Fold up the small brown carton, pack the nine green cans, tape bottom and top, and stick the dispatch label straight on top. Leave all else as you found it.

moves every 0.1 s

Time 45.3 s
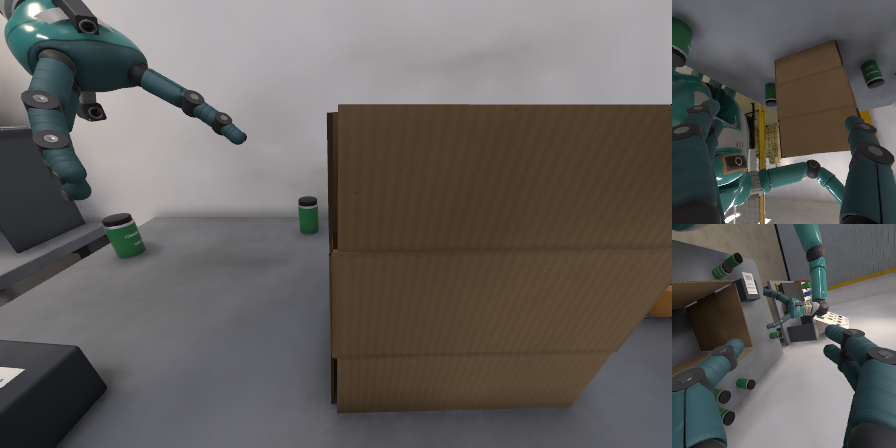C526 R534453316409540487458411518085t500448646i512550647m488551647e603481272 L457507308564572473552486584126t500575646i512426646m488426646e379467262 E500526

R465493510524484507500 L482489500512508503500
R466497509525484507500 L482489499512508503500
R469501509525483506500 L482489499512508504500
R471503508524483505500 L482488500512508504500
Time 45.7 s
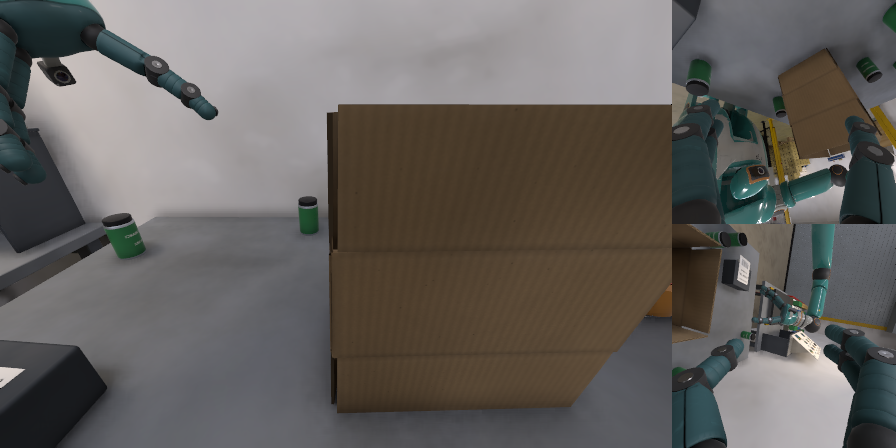C526 R521451320410538479467408479085t500448646i512550647m488551647e589479280 L450503308558579479561475575126t500575646i512426646m488426646e375463258 E500526

R473507508524483505500 L483488500511508503500
R475511507525483504500 L483489499511508503500
R477513506525484503500e479492507 L484489499512508503500
R479515505526484503500 L483489499512508504500
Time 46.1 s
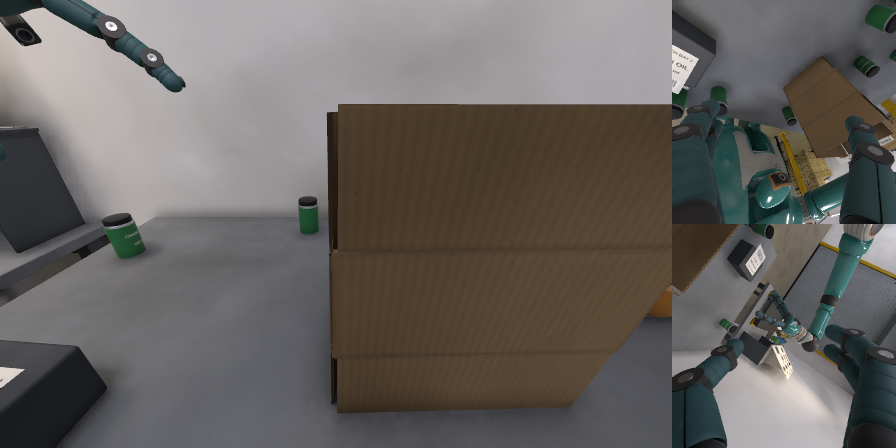C526 R508456323415543469485425436085t500448646i512550647m488551647e577476285 L441497308551585488572465560126t500575646i512426646m488426646e372459253 E500526

R481519505526484502500 L484488499512508504500
R482521504526484501500 L485489499512509503500
R483523503526485501500 L484489500512508503500
R485525502527486502500 L484489499512508504500
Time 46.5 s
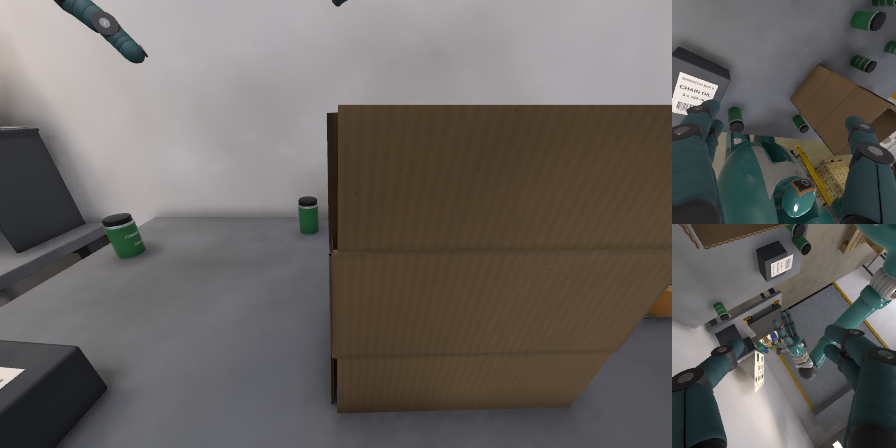C526 R500465325422553468505455411085t500448646i512550647m488551647e570476286 L434493308546589498580459543126t500575646i512426646m488426646e369456247 E500526

R486527501527487502500 L485489499511508504500
R488528501527488501500 L485489499511508503500
R489524500523490501500 L487491499510507502500
R492517500517493501500 L490493499507505502500
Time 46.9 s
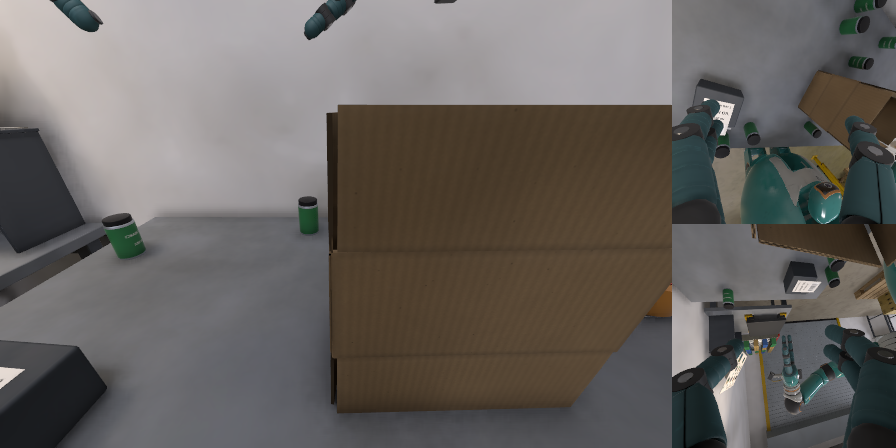C526 R495477326426563477523492403085t500448646i512550647m488551647e569483286 L427488308542590508587458527126t500575646i512426646m488426646e366453241 E500526

R496509500509496500500 L495496500
R499503500
L501500501500500500500
hold
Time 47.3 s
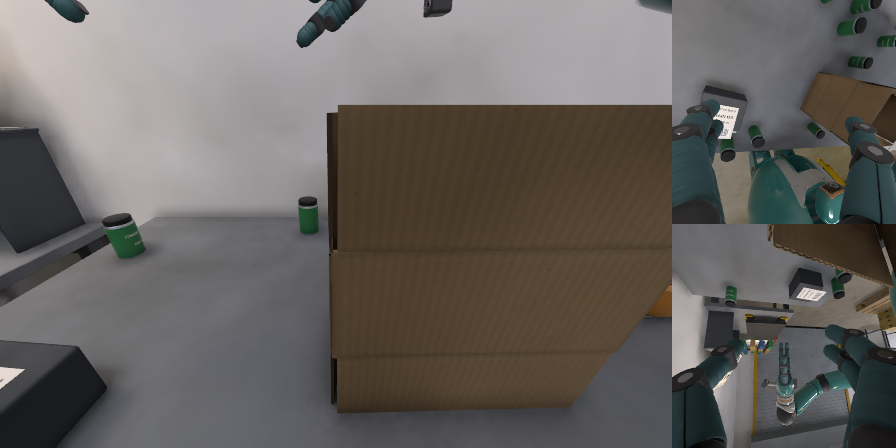C526 R494479326426565480527500404085t500448646i512550647m488551647e569484285 L426487308541591510588458524126t500575646i512426646m488426646e366453240 E500526

R502499500 L500500500
R509495500
R518490501
R528484501e519489499
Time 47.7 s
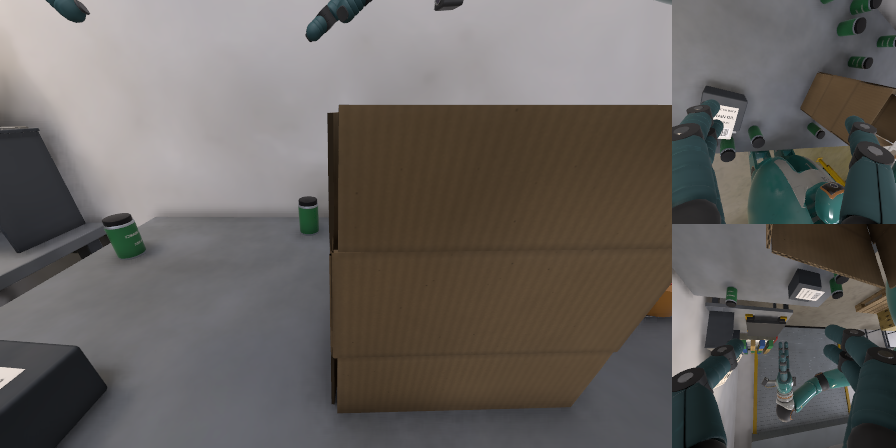C526 R497478326426565480526500404085t500448646i512550647m488551647e571483285 L426487308541591510588458523126t500575646i512426646m488426646e366453240 E500526

R534481500e527482497
R531482500e523483496
R523486500
R511494500
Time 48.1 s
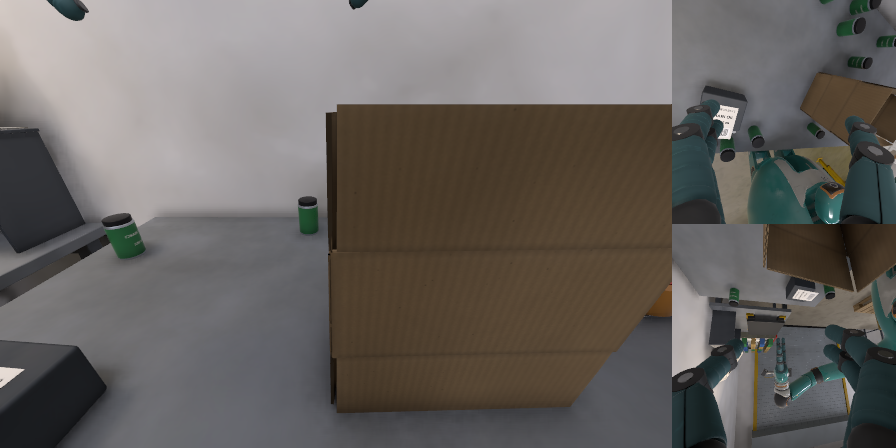C526 R510470326426565480526500404085t500448646i512550647m488551647e580477284 L426487308541591510588458524126t500575646i512426646m488426646e366453240 E500526

R503498500
hold
hold
B500499500
B500497498
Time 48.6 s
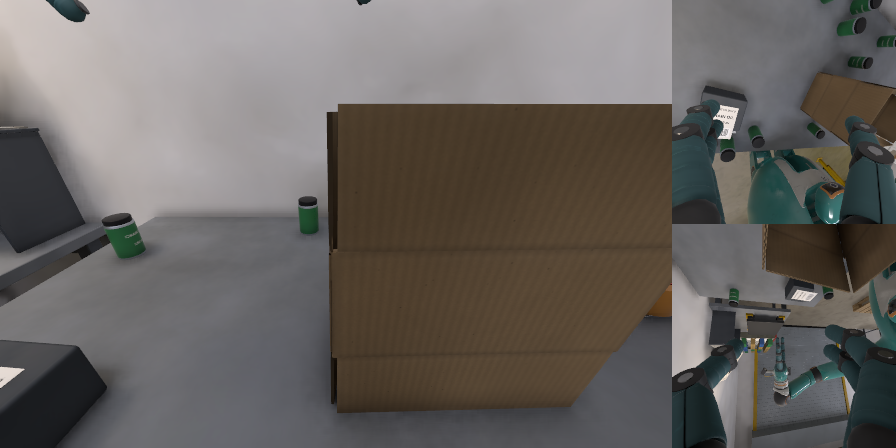C526 R511469326426565480526500404085t500448646i512550647m488551647e581476284 L426487308541591510588458524126t500575646i512426646m488426646e366453240 E500526

B499493494
B499487490
B499481487
B498477484
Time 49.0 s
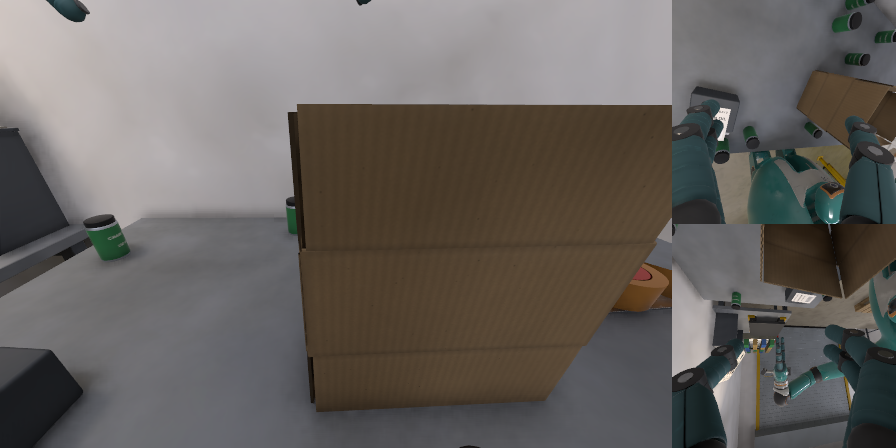C526 R511469326427565480527500404085t500448646i512550647m488551647e581476284 L426487308541591510587458524126t500575646i512426646m488426646e366453240 E500526

B497473480
B497470478
B497468476
B496466475
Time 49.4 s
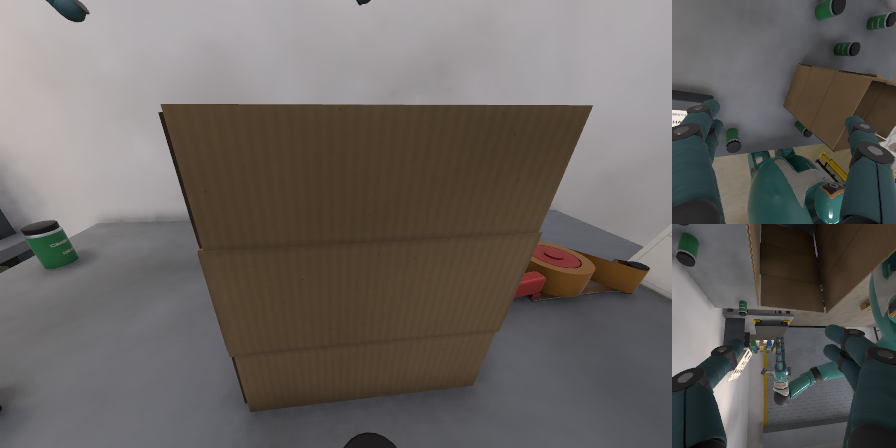C526 R511469326426565480526500404085t500448646i512550647m488551647e580476284 L426487308541591510588458524126t500575646i512426646m488426646e366453240 E500526

B496464474
B496464473
B497465474
B497466475
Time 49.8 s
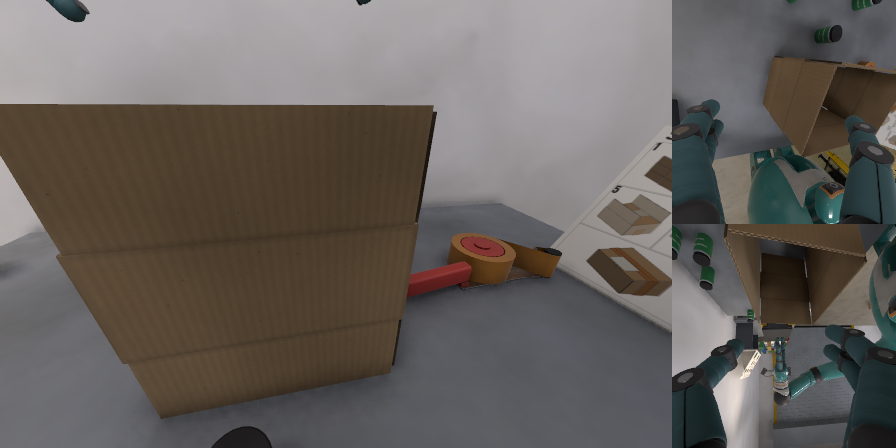C526 R511469326426565480526500404085t500448646i512550647m488551647e583476283 L426487308541591510588458524126t500575646i512426646m488426646e368453241 E500526

B497468477
B497471479
B497475481
B498479484
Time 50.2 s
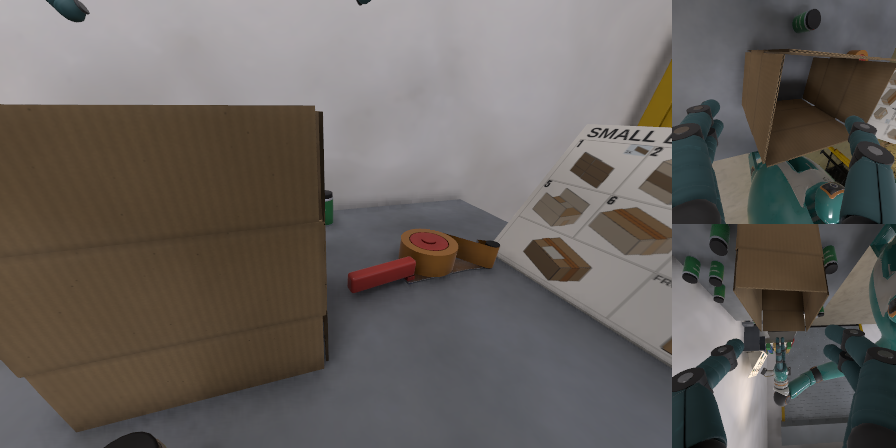C526 R511469326426564480526500404085t500448646i512550647m488551647e580476284 L426487308541591510588458524126t500575646i512426646m488426646e366453240 E500526

B499484488
B499489492
B499494496
hold
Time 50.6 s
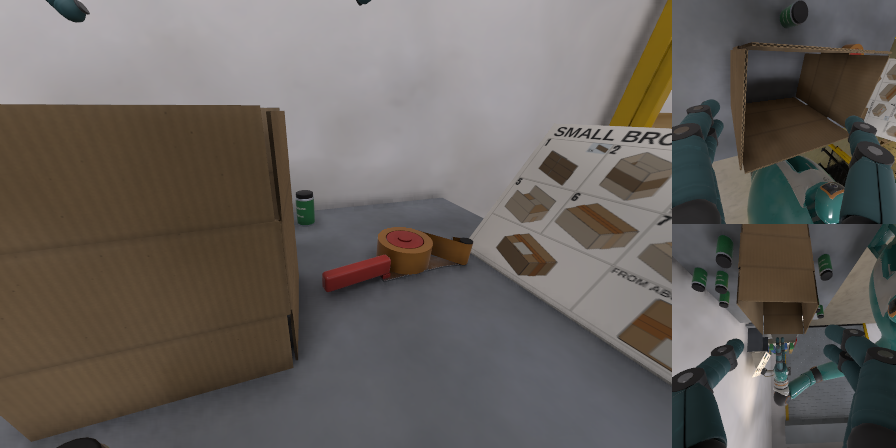C526 R511469326426564480526500404085t500448646i512550647m488551647e580476284 L426487308541591510588458524126t500575646i512426646m488426646e366453240 E500526

hold
hold
hold
hold
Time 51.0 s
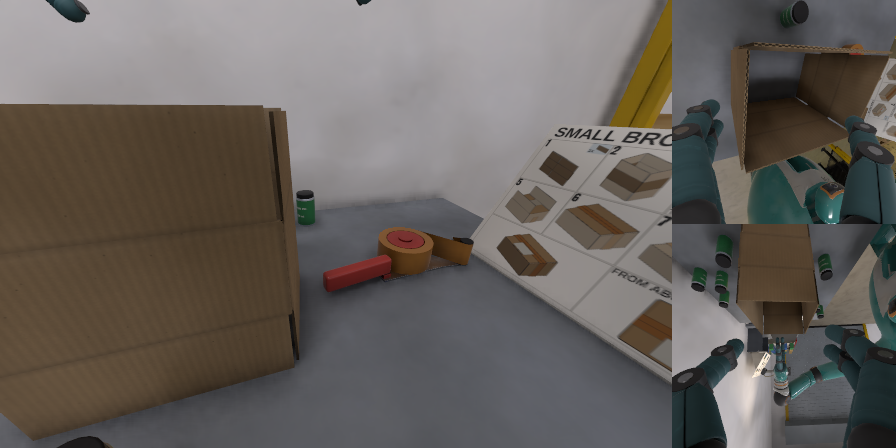C526 R511469326426565480526500404085t500448646i512550647m488551647e581476284 L426487308541591510588458524126t500575646i512426646m488426646e366453240 E500526

hold
hold
hold
R490507499498497498500e495494502
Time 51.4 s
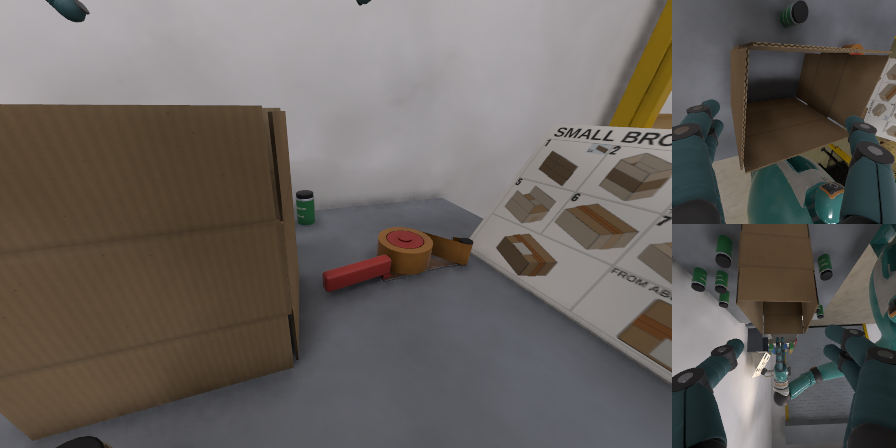C526 R511470326427565479527500404085t500448646i512550647m488551647e580476284 L426487308541591510588458524126t500575646i512426646m488426646e366453240 E500526

R480517499497494495500e487492504
R474529501498494495500e481502505
R473540502498496497500e482515503
R475547501500499500500
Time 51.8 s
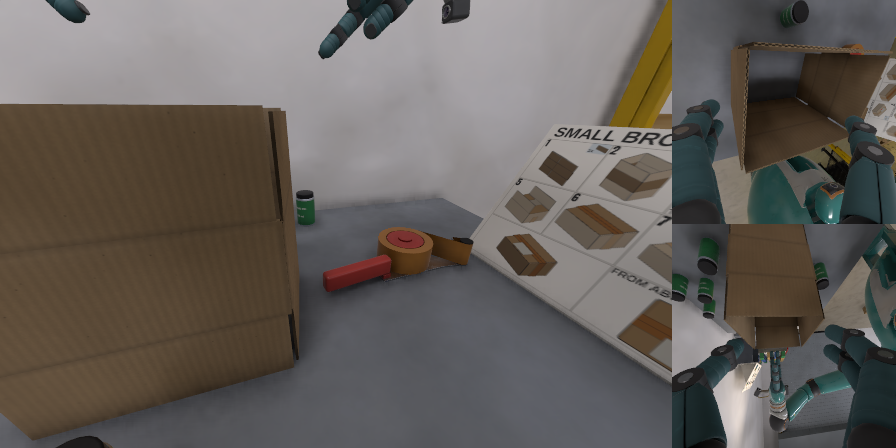C526 R500484326432568471534494406085t500448646i512550647m488551647e574477286 L426487308541591510588458524126t500575646i512426646m488426646e366453240 E500526

R478546500502502503500
R482538498503504505500
R486528496503505505500
R492515497
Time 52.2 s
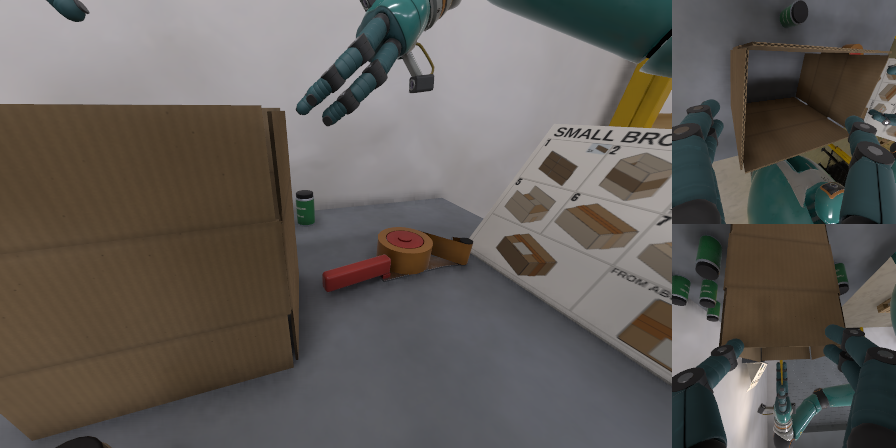C526 R493498325427565477530500405085t500448646i512550647m488551647e574491283 L426487308541591510588458524126t500575646i512426646m488426646e366453240 E500526

hold
hold
hold
R488509503500498500500 L504517500500497500500
R476517505500497500500 L509530500500495500500
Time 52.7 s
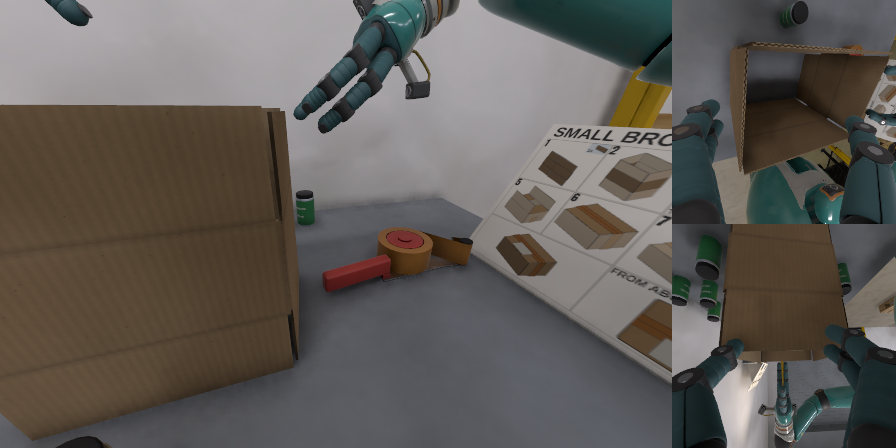C526 R490501326427564477530500405085t500448646i512550647m488551647e572493283 L427490308541591511587458525126t500575646i512426646m488426646e366454240 E500526

R470514499500498498500 L515524504500496500500
R470505493501499496500 L521510509
R470505490502500496500 L525506511
R471510490502500496500 L525510512500500501500
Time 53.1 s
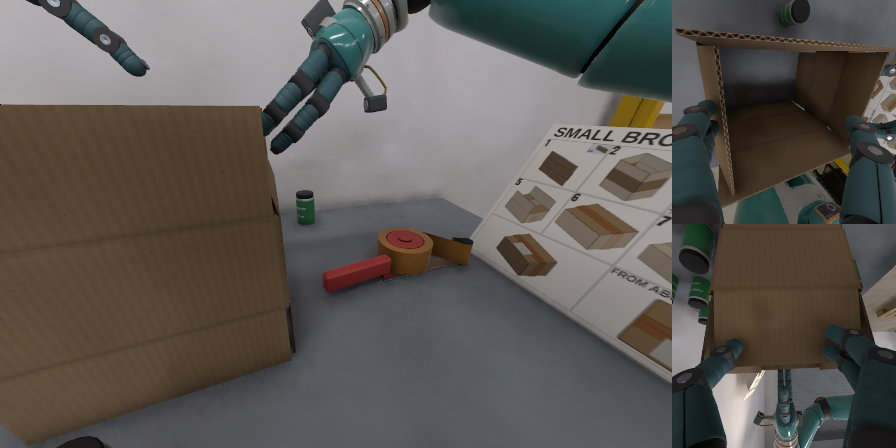C526 R478505324430568477531500405087t500447646i512550647m488551647e563492284 L435497311540591512586458528126t500575646i512423645m488422645e368457245 E500526

R474514490502500495500t500502500 L523516512499500504500i500504502m500505503
R477516492502499495500 L521521512498500507500m500506503
R482518493501499495500t500503500e489500500 L519526511497501510500i500506503m500507503
R487519495501500495500t500503500 L516529510496501512500m500507503
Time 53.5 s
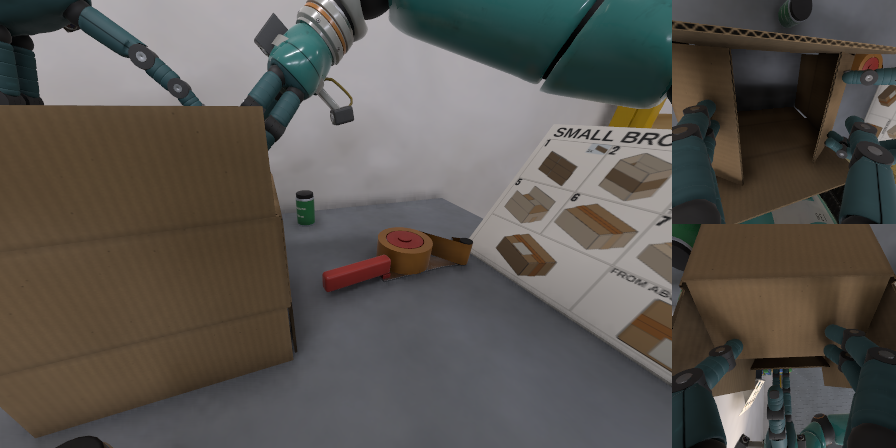C526 R469510321435573478532500405086t500447645i512550647m488551647e557492284 L443504315531594509590467530126t500575645i512423645m488422645e375461258 E500526

R492517497501500496500i500501500 L512530508496500514500i500506503m500507503
R496511499501500497500t500499500 L508530507496500516500i500506502m500507503
R501502500t500499500 L504526506496501516500m500507502
R507492502502500500500i500502500 L502521506496501513500
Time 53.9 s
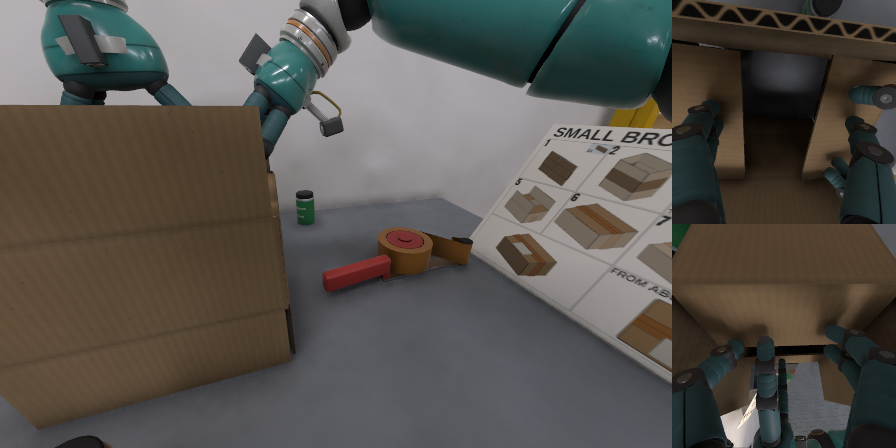C526 R467515320439577479532499405085t500448646i512550646m488551647e555492284 L447517318506600501595494531126t500575645i512427647m488427647e387464269 E500526

R517475505504500501500 L501512504498500507500
R525460506506499503500i500501500 L500507501m500503501
R523452501514498506500 Lm500502501
R518452496521497509500i500499500 Li500502501
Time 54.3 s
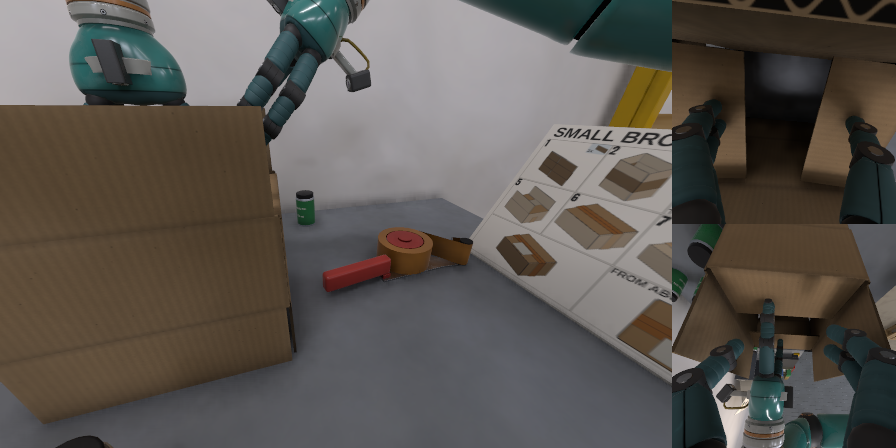C526 R475500322436576487533512406086t500448645i512552647m488551647e564488285 L447519319500600500595500531126t500575645i512428647m488429647e390464272 E500526

R514457491524496510500 Li500501501m500501501
R510464487524495510500 Lt500499500m500501500
R506472482524495511500 Lm500501500
R503480478524496511500 Li500501500m500501500
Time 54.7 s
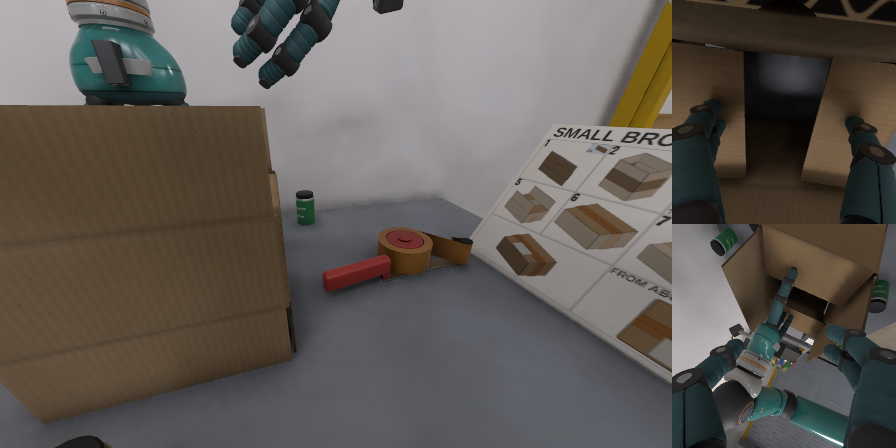C526 R479483316425566510534550421085t500448645i512551646m488551647e576489283 L447520319500600500595500531126t500575645i512427647m488428647e390464272 E500526

R502483476525496511500 Lm500499500
R502483476525495511500
R501485477524495511500
R499489479524496511500 Li500501500
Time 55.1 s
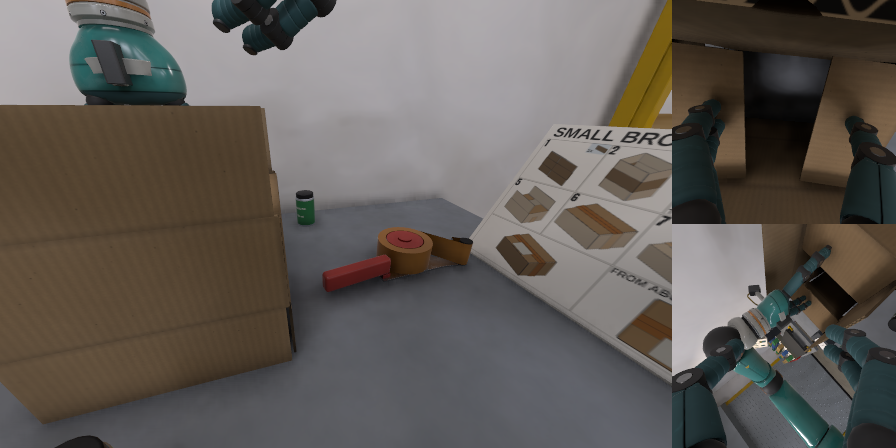C526 R480475306415546526527581448085t500448645i512551646m488551647e585497278 L447520319500600500595500531126t500575645i512427647m488427647e389464272 E500526

R494499483524496511500 Lt500500501i500501500m500499500
R489507488524495511500 Li500500501
R487511490524495511500e504533480 Li500500501
R488511491523496510500e509523482 Li500500501m500499499
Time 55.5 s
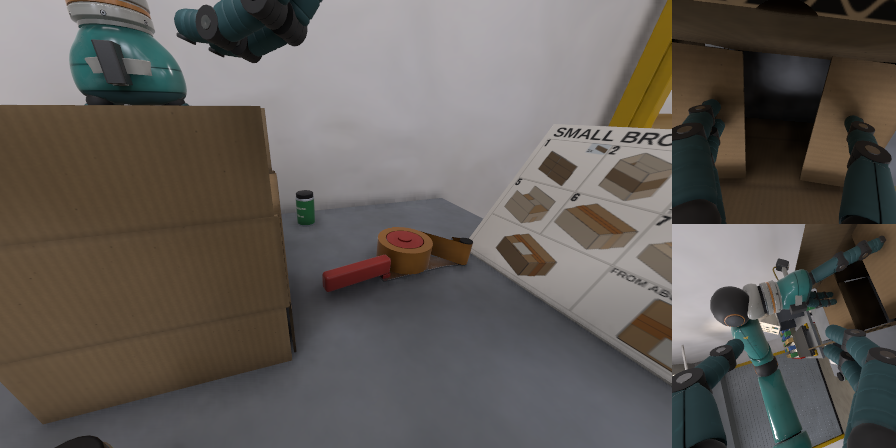C526 R476476300408520533515597483085t500448645i512551646m488551647e588511270 L447520319501600500595500531126t500575646i512426647m488427647e389464272 E500526

R493507494514498507500e508511489 Li500500499
R497502498505499503500e503503496 Li500500499m500498499
Lt500500499
hold
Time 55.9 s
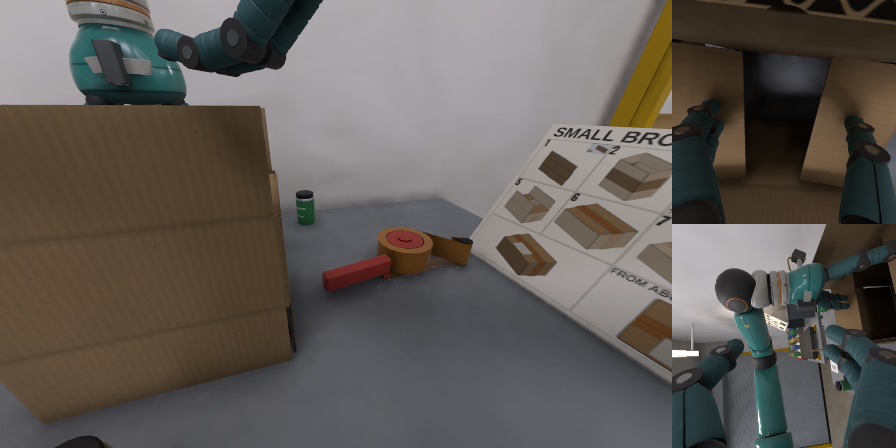C526 R474478299406510533510599497085t500448645i512551646m488551647e590513267 L447519319500600500595500531126t500575646i512426646m488426647e389464272 E500526

Lt500501499
hold
R499504501500501500500
R498511501500504500500e501503498
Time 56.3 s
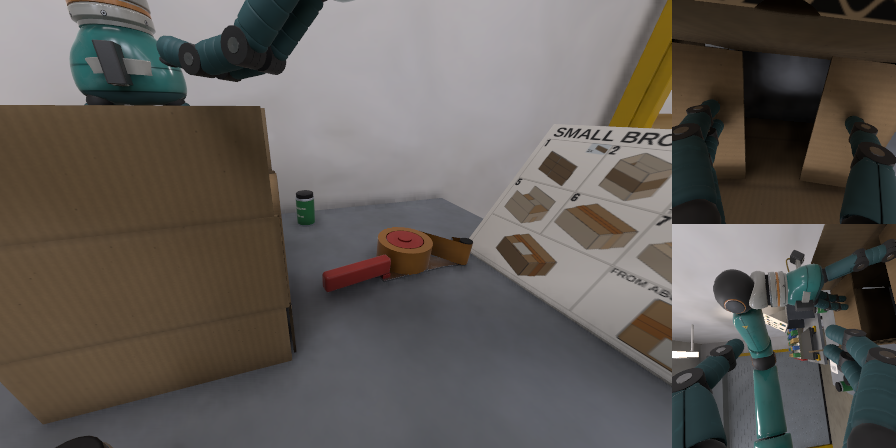C526 R474479299407510534510599497085t500448645i512551646m488551647e589514267 L447520319500600500595500531126t500575645i512426646m488426647e390464272 E500526

R497514503e504498499
R497511508500502500500e506491502
R496508514e506485506
R494507519e505481509
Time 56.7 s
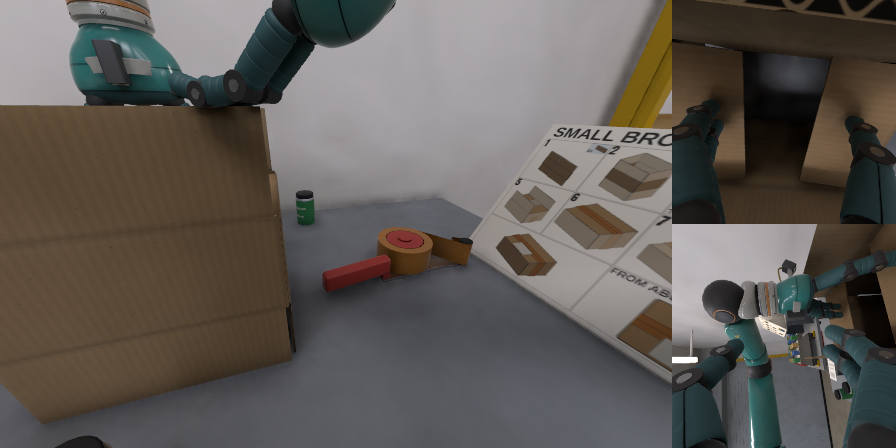C526 R472483303408510537509600497084t500448645i512549647m488550647e592511268 L447519319500600500595500531126t500575645i512426646m488426647e389464272 E500526

R493509523i500501500e503480510
R492512525e501481510 Lm500499499
R493516525i500503500e500485508
R493519523i500504499m500504499e499489506
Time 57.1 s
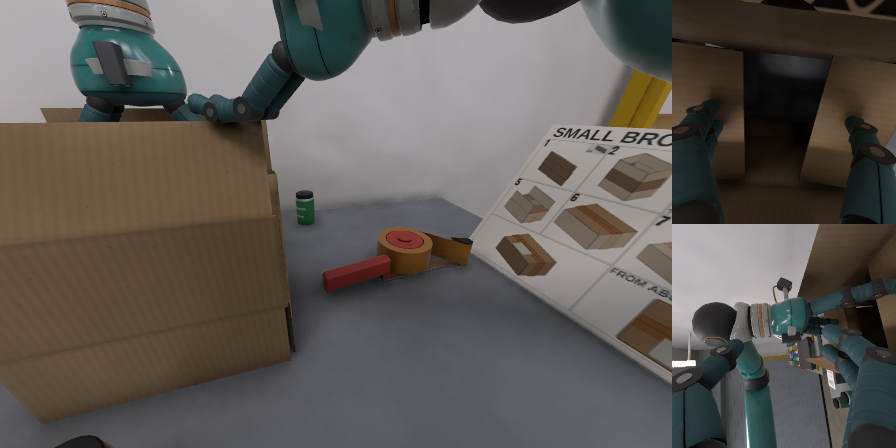C526 R469486311408510537510599497082t500448645i512547647m488548647e593502272 L447520319500600500595500531126t500575645i512426646m488426646e389464272 E500526

R495518517i500506499e498494504 Li500500501
Rm500505499
Ri500507499m500506499 Lm500499500
R500504500i500508499
Ri500508499m500507499 Lm500501501
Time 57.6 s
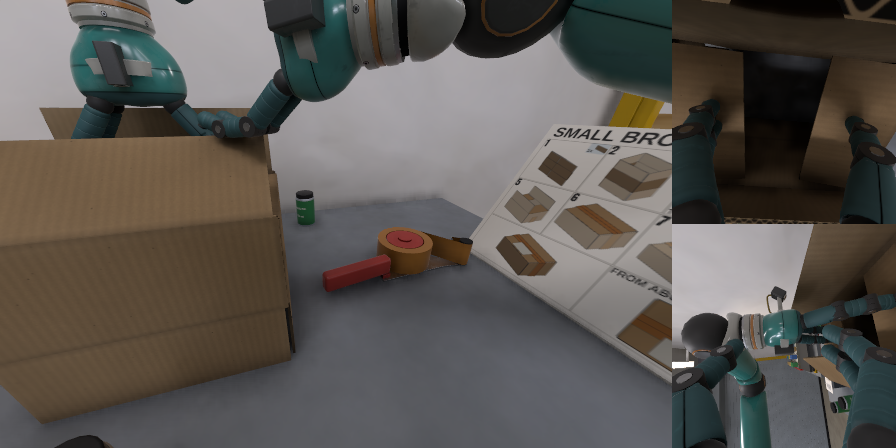C526 R468489316408510537510599497083t500448645i512548647m488548647e593499274 L447520319500600500595500531126t500575645i512426647m488425646e389464272 E500526

Ri500508499 L498489502499501500500t500491501i500508500m500511501
Ri500508499m500507499 L497465504499503500500t500487500i500512499m500513500
L493448505500503500500m500512500e502473498
Ri500507498m500507499 L489442503500502500500t500491499i500509499m500511499
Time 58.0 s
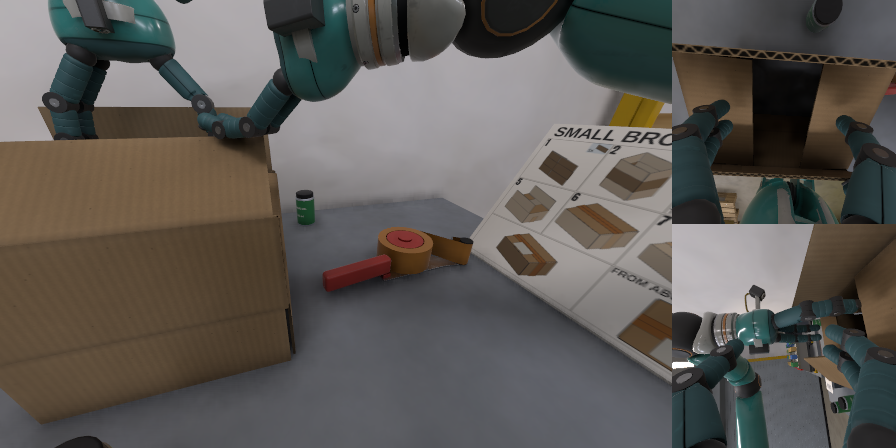C526 R468489316407510537510599497085t500448645i512551647m488550646e593499273 L446507320501600499596500528109t500564646i512437647m488438647e390458271 E500526

R500505500 L485446503501500499500t500494500i500511500m500511500
R500506501 L484453508504496495500t500494500i500505500m500505500
R500508502m500506500e501498500 L484462515507490491500t500494500i500505500m500505500
R499509503e501496501 L486470522511486487500t500497500i500501500m500501500
